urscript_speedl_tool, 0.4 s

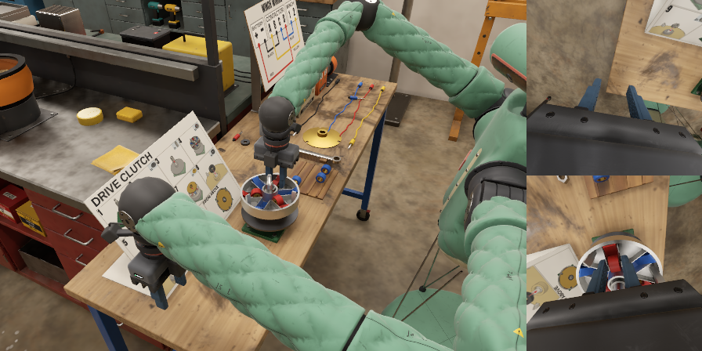R 23 688 861, -1 100 0, 90 1 -43, 26. L -179 609 447, 0 100 0, 44 0 90, 46. Base. Camera 807, -1 61 79, 100 2 0

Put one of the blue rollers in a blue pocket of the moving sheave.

speedl(in_tool([-0.001, -0.003, -0.063, 0.00, 0.00, 0.00]), a=5) # right
rq_move(195) # right
speedl(in_tool([0.000, 0.000, 0.000, 0.00, 0.00, 0.00]), a=5) # left
rq_move(148) # left
set_base([0.000, 0.000, 0.000])
